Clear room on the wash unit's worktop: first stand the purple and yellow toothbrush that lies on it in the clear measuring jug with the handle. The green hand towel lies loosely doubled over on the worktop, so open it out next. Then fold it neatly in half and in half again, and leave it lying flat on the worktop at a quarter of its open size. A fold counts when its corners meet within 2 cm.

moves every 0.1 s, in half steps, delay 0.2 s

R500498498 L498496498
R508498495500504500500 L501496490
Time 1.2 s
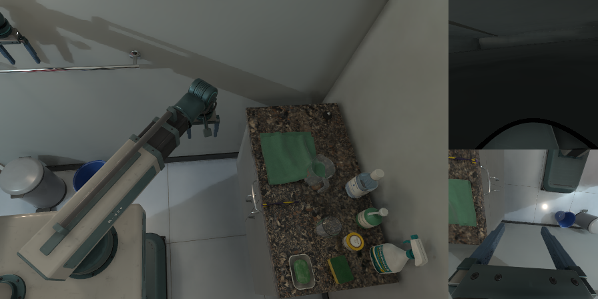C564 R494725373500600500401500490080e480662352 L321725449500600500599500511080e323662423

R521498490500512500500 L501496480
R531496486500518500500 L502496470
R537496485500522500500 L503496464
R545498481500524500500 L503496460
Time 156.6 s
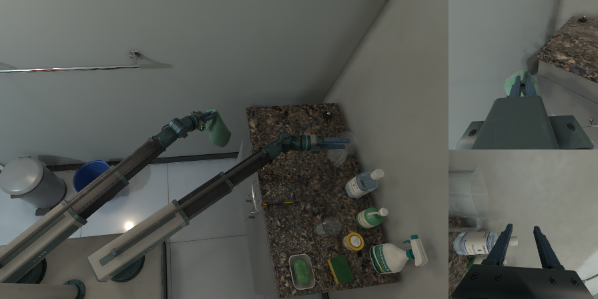C564 R640746380599485493485401496046e558755370 L506786437560549563572501431009e451755380

R498446498e502456500 L498446500e502456500
R498446496e502458500 L498446498e500458500
R498446496e502458500 L498446498e500458498
R498446498e502456500 L498446498e500456498
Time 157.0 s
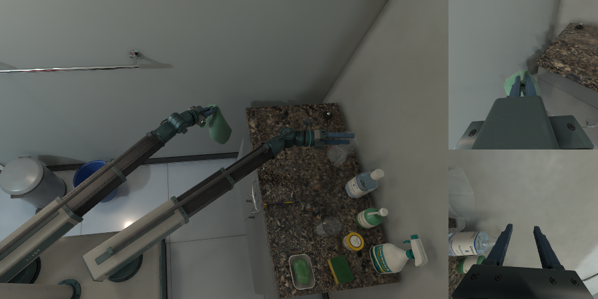C564 R641736380599486493485401496046e558745370 L506776437560549563572501431009e451745380

R498448498e502458502 L498448498e502458500
R498448498e502458500 L498448498e500458500
R498450498e502458500 L498450498e502458500
R498458498e500458500 L496458498e504458502
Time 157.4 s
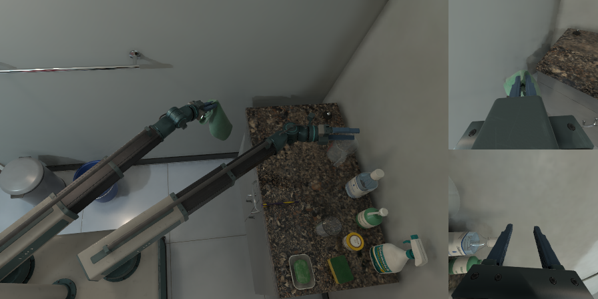C564 R641726380599486493485401496046e558735370 L506766437560550563572501431009e451735380

R498470498e500470500 L498470498e504470502
R496484498 L498484498
hold
R498494498
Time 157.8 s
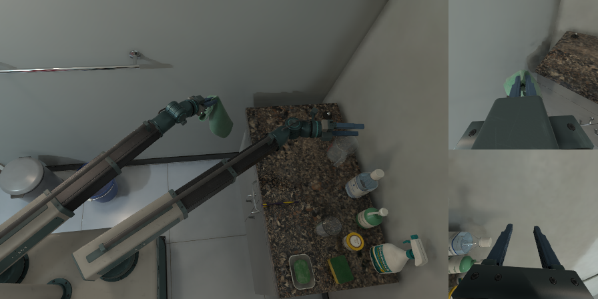C564 R641719380599487493487401496046e558727370 L506759437560551562572501431009e451727380

hold
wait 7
R498496494
R497500484506504502500
R498506472510506505503
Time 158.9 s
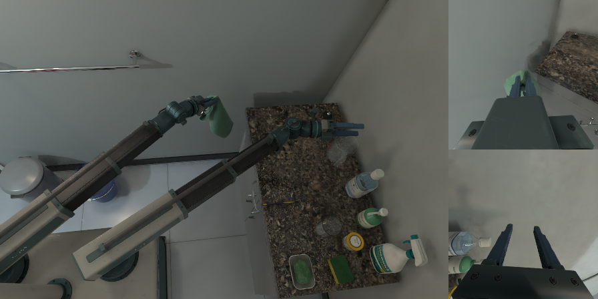C564 R641719380599487493487401496046e558727370 L506759437560551562572501431009e451727380

R497510466512508507500
R497514460511508509500
R497516458513510509500
R495518456515510509495
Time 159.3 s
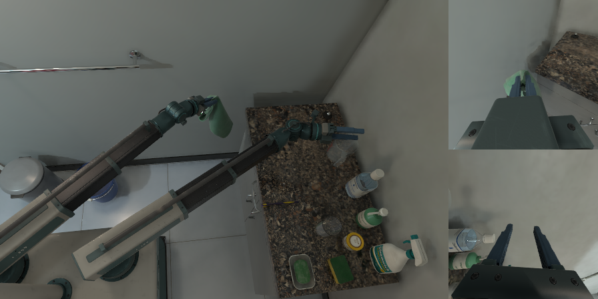C564 R640721376599490489489401491046e558727368 L506759437560551562572501431009e451727380

R493522455517510511500
R492524451517512511494
R492526449517514513504
R490530447517514513490
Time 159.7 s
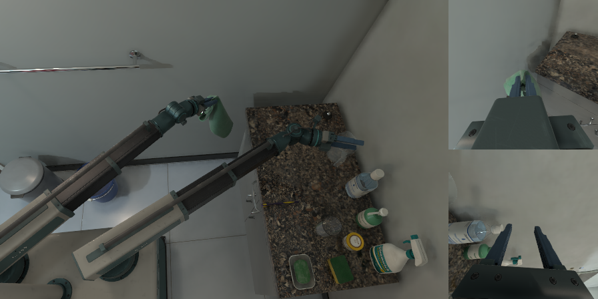C564 R640727366598499481495402480049e557727364 L506759437560551562572501431009e451727380

R486532449517514513500
R484536451519514513500
R482538451519514513500
R479538452519514513500
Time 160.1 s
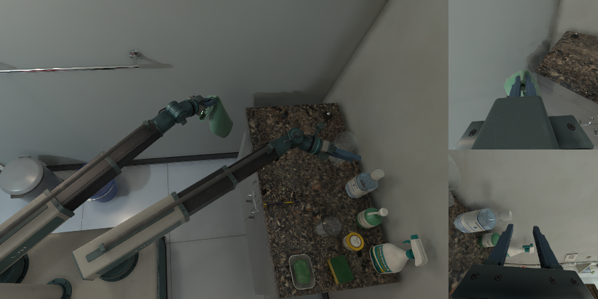C564 R638734356595511472502405468043e557726359 L506759437559551562572501431009e451726380

R475540454519516515500
R473544454519516517500
R471544458521514518500
R469544460521514518500
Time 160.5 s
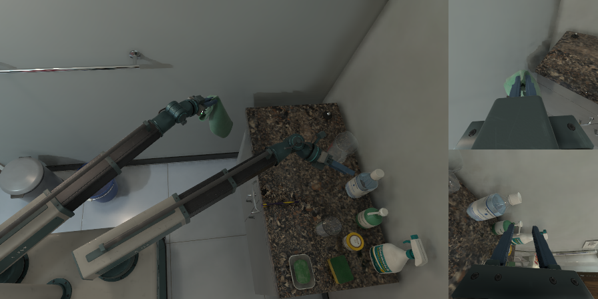C564 R633743345589526464507412453039e556726354 L506759437559551562572501431009e451726380

R467544461521516518500
R467546463521516518503
R464546467521516520500
R460546469521514520500
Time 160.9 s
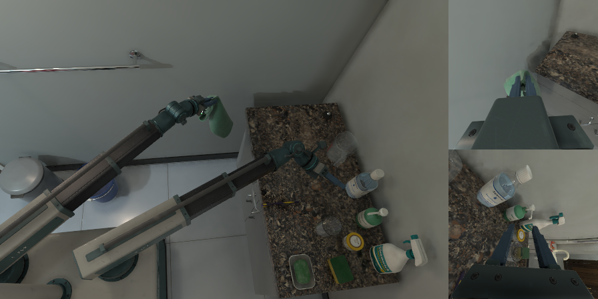C564 R627754337581543460512421439039e554726349 L506759437559551562572501431009e451726380

R458544473519514519500
R456544477519514519494
R455542481521514520500
R453540484520514522493
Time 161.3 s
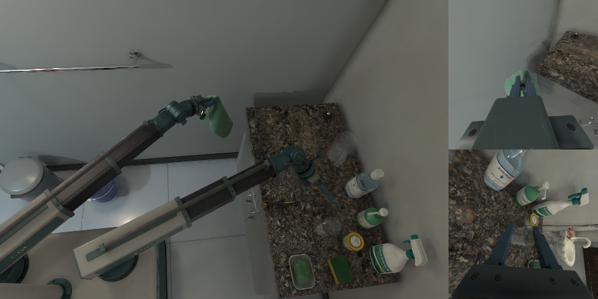C564 R619764330569560459515434427042e553726343 L506759437559551562572501431009e451726380

R451538488518512521500
R451534490518512521500
R448532492519510519500
R448530494519510519500
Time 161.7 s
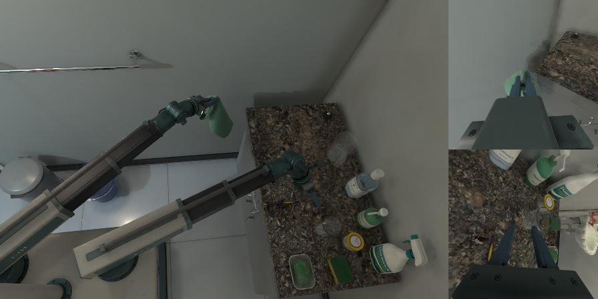C564 R609774327554576463516448416035e552726338 L506759437559551562572501431009e451726380

R450526496517510519500
R450524500517510519500
R450520502517508519503 L498494500
R454516503517508519497
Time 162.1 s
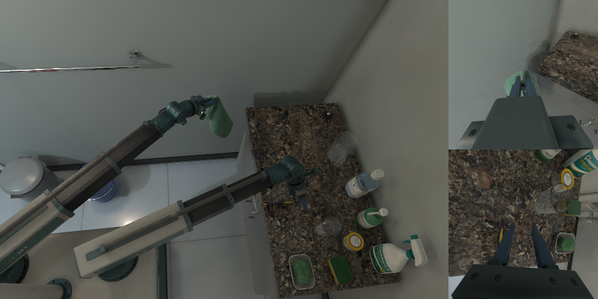C564 R598781326540587471516462409035e550726333 L506759437560551562572501431009e451726380

R456514505517508519500
R455512507517506517500
R455508509515506517500
R457506509513506517500
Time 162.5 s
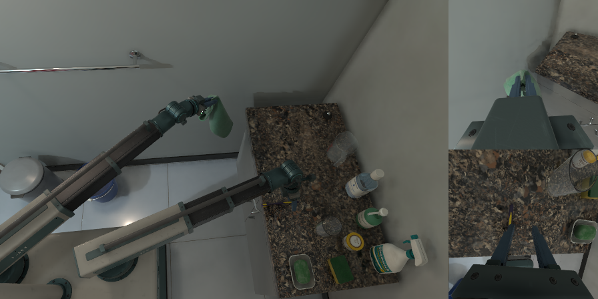C564 R588786328525595480514476404036e549726329 L506759437560551562572501431009e451726380

R461504507513504515500
R461502507513504515500
R463500507513504513500
R467498506511504513503
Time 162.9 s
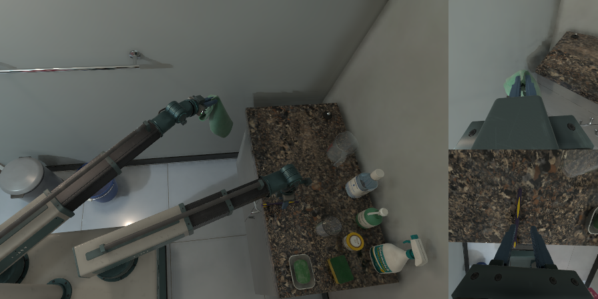C564 R579789330512599490513488401032e547726326 L506759437560551562572501431009e451726380

R471496506509502511500
R475496506509502509500
R484496503
R494496500502500502495
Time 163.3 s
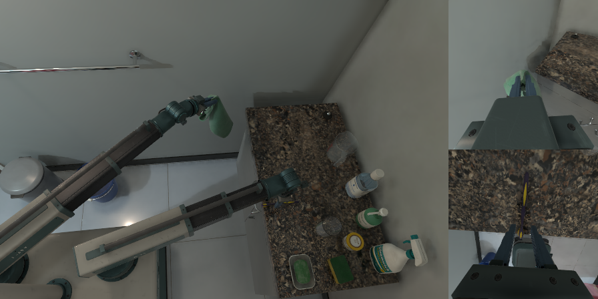C564 R572789332503600498511498401032e546726323 L506759437560551562572501431009e451726380

hold
hold
R498496498500500500505
hold
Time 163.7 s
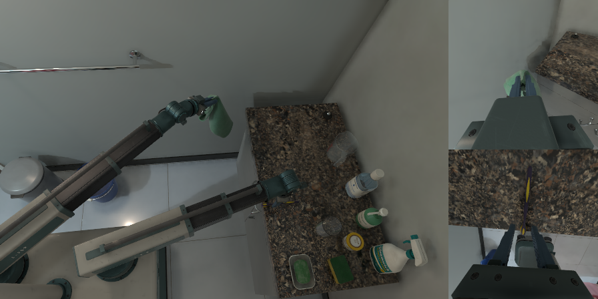C564 R570789332500600501510501401035e546726322 L506759437559551562572501431009e451726380

hold
hold
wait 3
R498500500 L498500498
R498514500e502518502 L498514498e500518500
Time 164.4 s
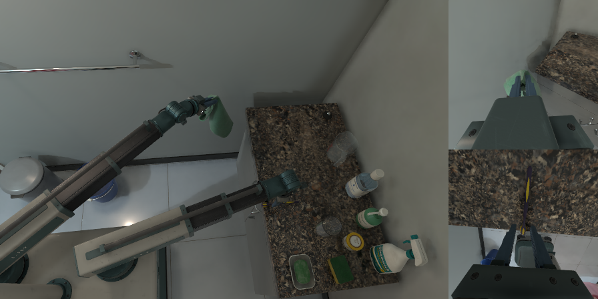C564 R570789332500600501510501401030e546726322 L506759437560551562572501431009e451726380

R498530498e502534500 L498530498e502534500
R498542498e502542500 L498540500e502542500
R498540498e502544500 L498540500e502544500
R498532500e502536502 L496532498e500536500
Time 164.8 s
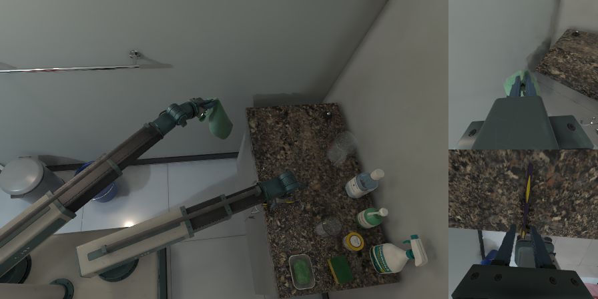C564 R570794332500600501510501401030e546730322 L506764437560551562572501431009e451730380

R498516500 L496514498
hold
hold
hold
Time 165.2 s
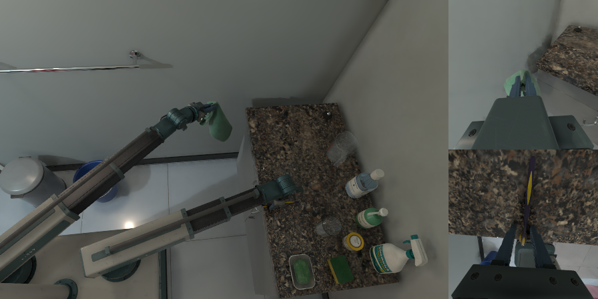C564 R570801332500600501510501401030e546738322 L506770437560551562572501431009e451738380

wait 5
R500496498500500500495
R500496498500500500489
R502496496
R502496496500500500488
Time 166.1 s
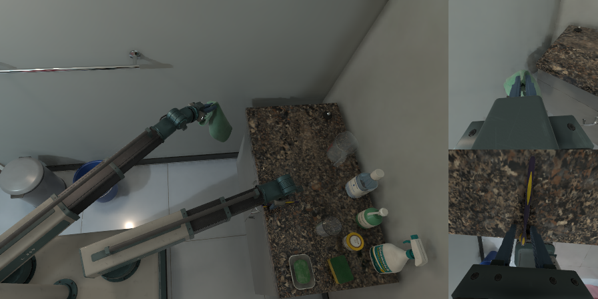C564 R570801332500600501510501401030e546738322 L506770437560551562572501431009e451738380

R502496496
R500496498500500500486
R500496498
hold
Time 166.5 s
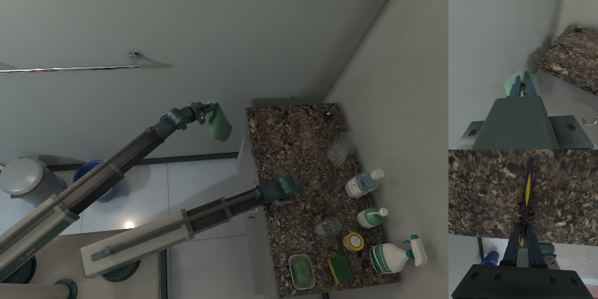C564 R571801332500600500510500401007e547738322 L506770437560551562572501431009e451738380

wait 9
R498492498 L498492500
R498478498e500484500 L498478500e502484500
R498462500e500466500 L498462498e502466500
R498448500e502458500 L498448498e500458498
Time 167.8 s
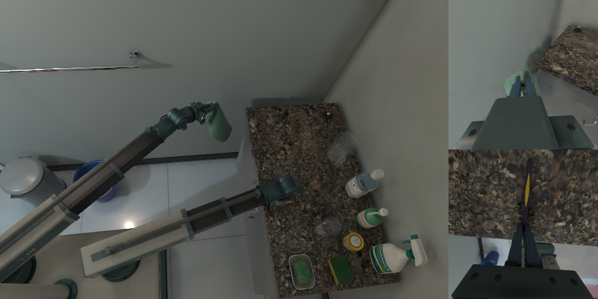C564 R571800332500600500510500401005e547737322 L506770437560551562572501431009e451737380

R498440498e502456500 L498440498e498456496
R498438498e500456500 L498440498e498456496
R498440498e502458500 L498446498e500458498
R498450498e502458500 L498456500e504458502
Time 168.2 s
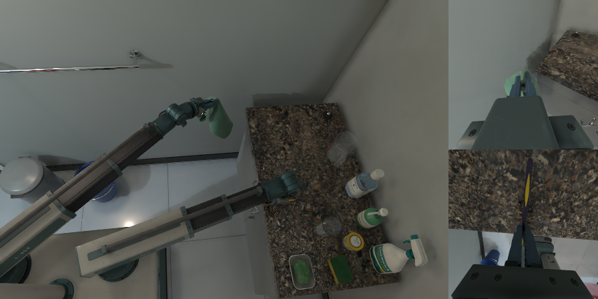C564 R571792332500600500510500401005e547729322 L506761437560550563572501431009e451729380

R498466500 L498474500
R498486500
hold
hold
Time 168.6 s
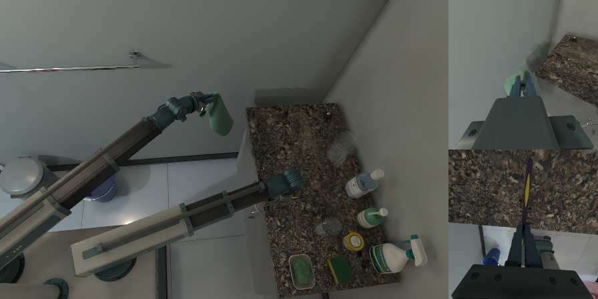C564 R571783332500600500510500401005e547720322 L506752437559551562572501431009e451720380

hold
L496494498
hold
hold
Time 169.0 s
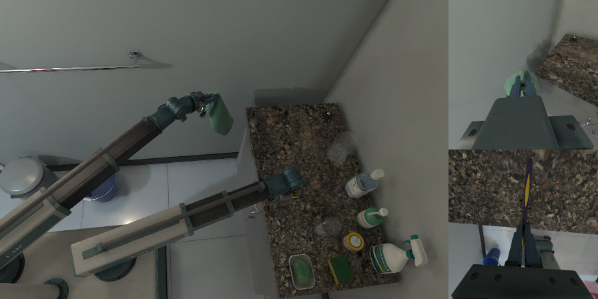C564 R571783332500600500510500401005e547720322 L506753437559551562572501431009e451720380

hold
hold
hold
hold
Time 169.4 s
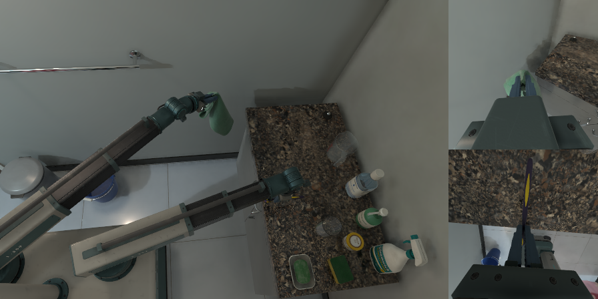C564 R571783332500600500510500401005e547720322 L506753437560551562572501431009e451720380

hold
R504496500502506498500
R510496505502512496500
R514496507502516494500
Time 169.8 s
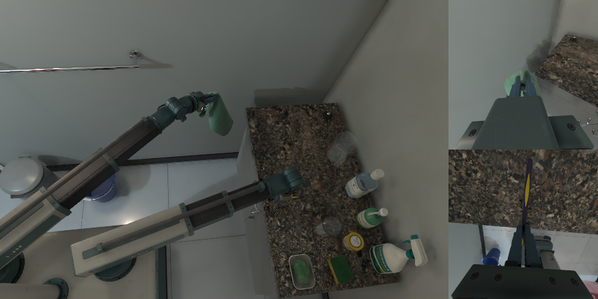C564 R571783332500600501510501400005e547720322 L506753437560551562572501431009e451720380

R514496507502516494500
R516496507502516494500
R515496509502518494500
R517496511504520494500
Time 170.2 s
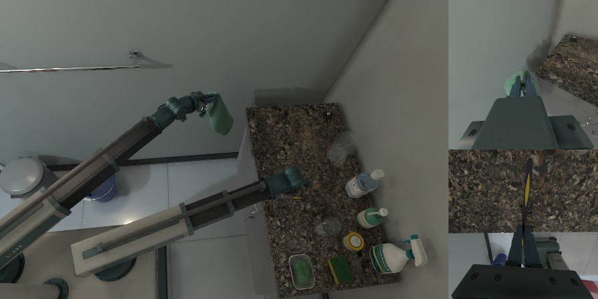C564 R574783334504600502498502400005e548720322 L506753437560551562572501431009e451720380

R517494511504522494500
R519494509507522492500
R523494510507522492500
R523494512507524492500
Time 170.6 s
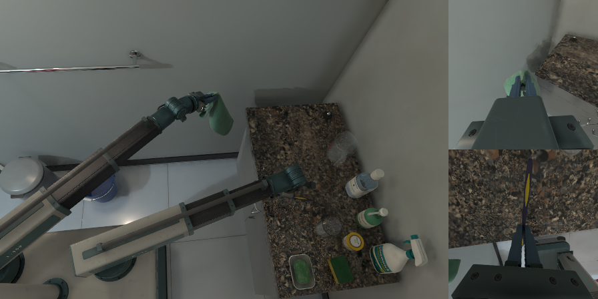C564 R579783336509600504482505402005e549720324 L506753437560551562572501431009e451720380

R525494516507526492500
R525492516507524492500
R527492516509524493500
R527492516511526493500
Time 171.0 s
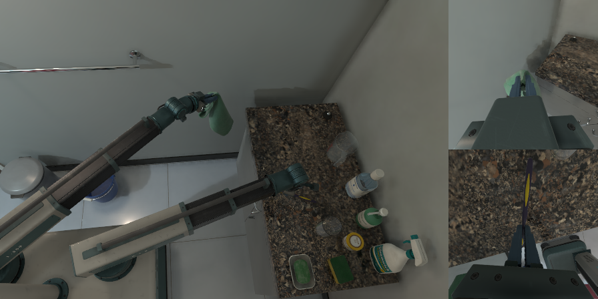C564 R584782339515599507465512407005e551720325 L506753437560551562572501431009e451720380

R529490516511528491500
R529490516511528491500
R531488516513528491500
R533488518513528491500
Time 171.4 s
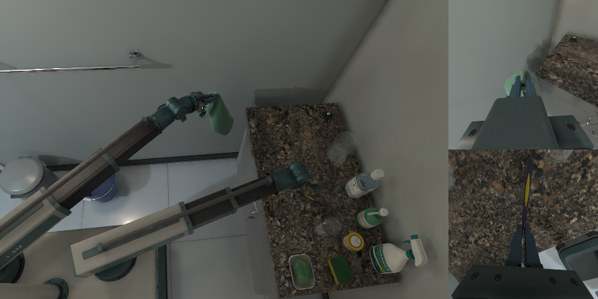C564 R591781343522597510448521417005e553720327 L506753437560551562572501431009e451720380

R533488520515528491500
R533486520515530491500
R533486520517528491500
R534484523517528491500
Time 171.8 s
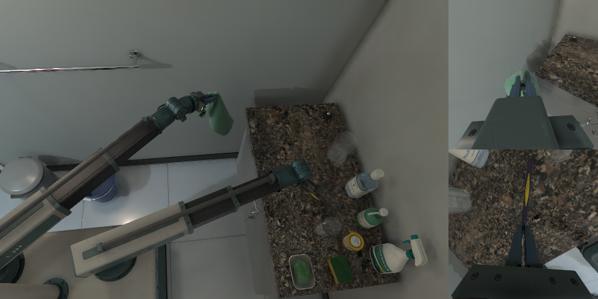C564 R599780348531594514433532433005e555720329 L506753437560551562572501431009e451720380

R536484523519528491500
R536482523519528491500
R536482523521528491500
R536480525521528493500
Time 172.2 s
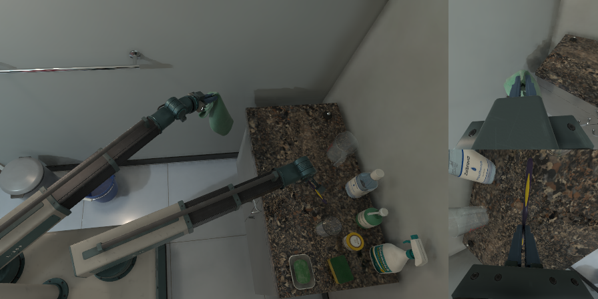C564 R607777353540590518422543455005e558720331 L506753437560551562572501431009e451720380

R536480525521528493500
R536478527523528492500
R536474527525526492500
R536474525525526492500
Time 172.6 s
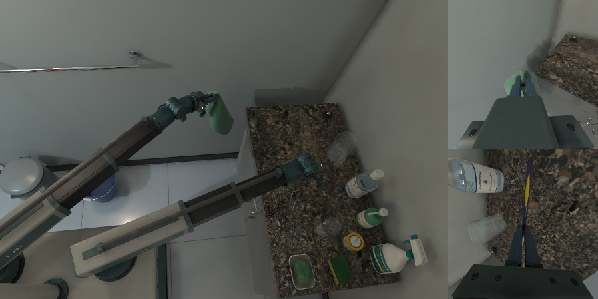C564 R615774359548585522417552480005e561720334 L506753437560551562572501431009e451720380

R536474525525526492500
R536472525525524492500
R536472525527522494500
R534470527529522494500
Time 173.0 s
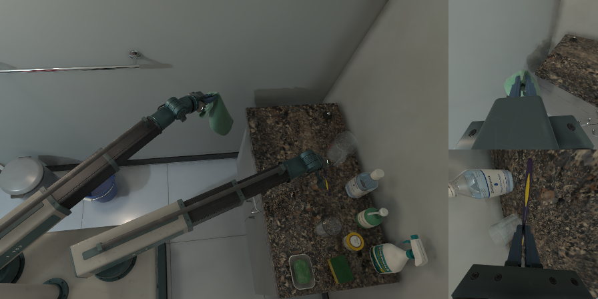C564 R624769365558577526419558507005e564720337 L506753437560551562572501431009e451720380

R534468529529522494500
R534468529529522492500
R532468528527520494500
R530466528529518494500
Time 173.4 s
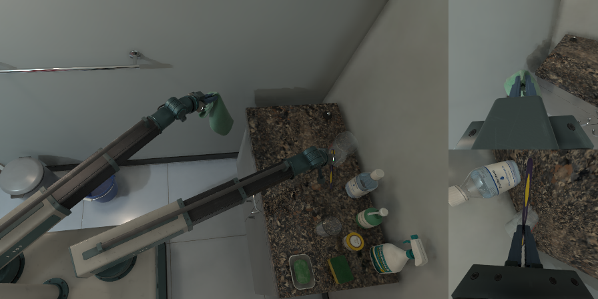C564 R632764371566569531425557532005e568720340 L506753437560551562572501431009e451720380

R530464526529516494500
R530464524529516494500
R528464526529516494500
R526462526529514494500
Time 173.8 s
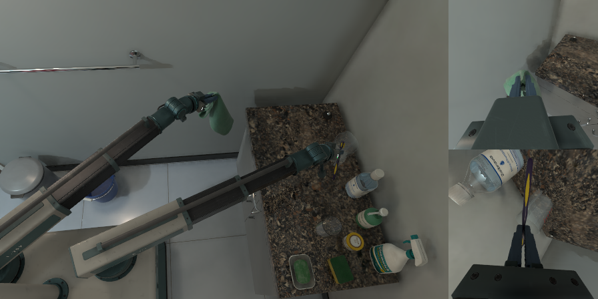C564 R639758378573559535433551554005e571720344 L506753437560551562572501431009e451720380

R524462524529512494500
R522462522529512494500
R522462522528510496500
R522464522528508496500
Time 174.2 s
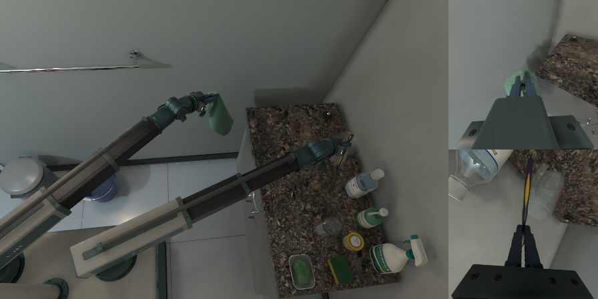C564 R646751384579548538441540571005e573720348 L506753437560551562572501431009e451720380

R522464522526508496500
R518466521524508496500
R517466519524508496500
R515466519524506496500
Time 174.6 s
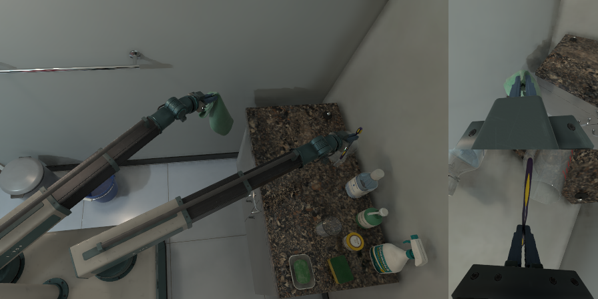C564 R651745389583538542447525581005e576720351 L506753437560551562572501431009e451720380

R515468519524504496500
R513468517522504498500
R511470515520504497500
R509472515518502497500
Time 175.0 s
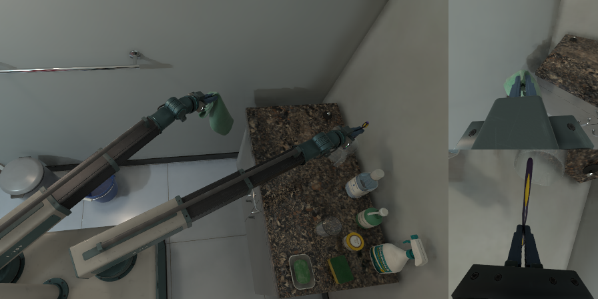C564 R655739394585528544452511587005e579720354 L506753437560551562572501431009e451720380

R507474513516502497500
R502482506510502499500
hold
hold
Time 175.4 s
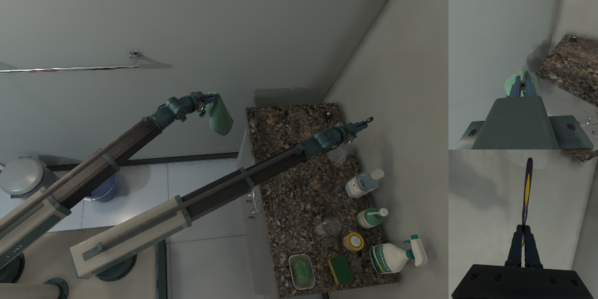C564 R657734397587521545454500589005e580720356 L506753437560551562572501431009e451720380

hold
hold
hold
R498494496
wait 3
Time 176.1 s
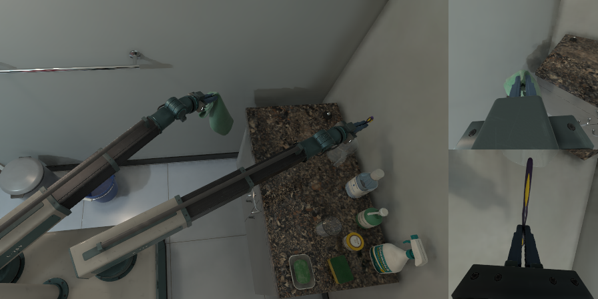C564 R657734397587521545454500589005e580720356 L506753437560551562572501431009e451720380

R498496498 L498498498
R498506498e502514500 L498508498e502514500
R498520498e502528500 L498522498e502528500
R498534498e502538500 L498536498e502538500
R498544498e504542500 L498544498e504542502
R498548498e504544500 L498550498e506544504
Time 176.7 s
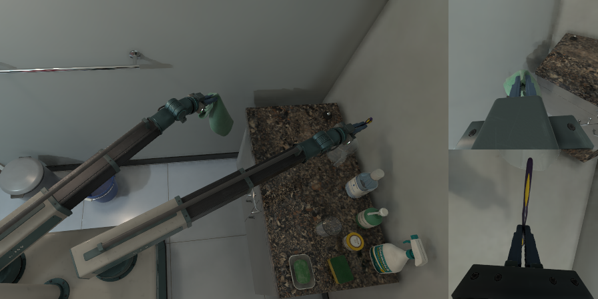C564 R657737397587521545454500589005e580723356 L506756437560551562572501431009e451723380

R498546498e504542500 L498548498e506542504
R498544498e504542500 L498546498e504542502
R498540498e502542500 L498542498e502542500
R498540498e502544500 L498542498e502544500
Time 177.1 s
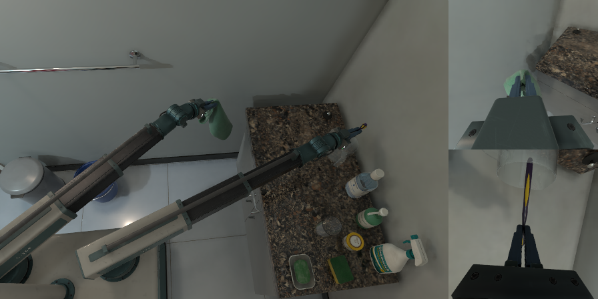C564 R657748397586523545454500589005e581733356 L506766437559552562572501431009e451733380

R498542498e502542500 L498546498e502542502
R498542498e502542500 L498544498e502542502
R498540498e502542500 L498542500e502542500
R498538498e502542500 L496540500e502542500
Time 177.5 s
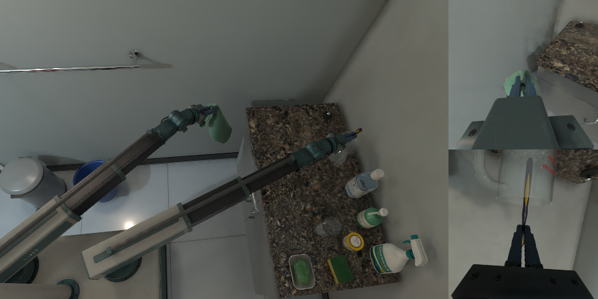C564 R657758397586523545454500589005e581743356 L506777437559552561572501431009e451743380

R498532498e502542500 L496534498e498542498
R498520498e500532500 L498522498e498532498
hold
hold
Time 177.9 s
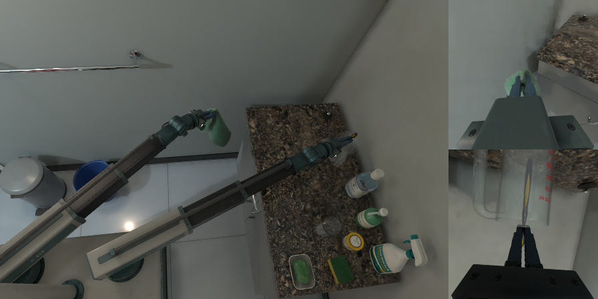C564 R657767397587522545454500589005e581753356 L506786437559551562572501431009e451753380

hold
hold
hold
hold
